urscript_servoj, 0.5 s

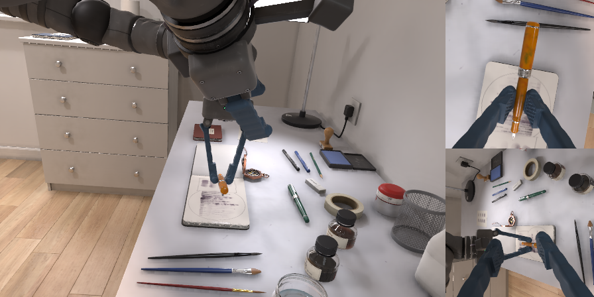R joints 72 39 -63 82 113 -65 54, 702 -104 294, 38 68 -63, 11 -71 -70, 44. L joints 71 13 -71 44 113 -95 144, 687 87 92, -2 -31 -95, -100 2 1, 12. Camera 636 -484 400, 8 92 -39, 100 -5 8
servoj([1.2583, 0.6814, -1.1043, 1.4326, 1.9722, -1.1420, 0.9449]) # right
rq_move(165) # right
servoj([1.2459, 0.2347, -1.2406, 0.7730, 1.9676, -1.6601, 2.5105]) # left
rq_move(231) # left

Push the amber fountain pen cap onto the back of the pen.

servoj([1.2442, 0.1933, -1.3957, 0.7717, 1.8226, -1.6691, 2.4857]) # left
rq_move(255) # left
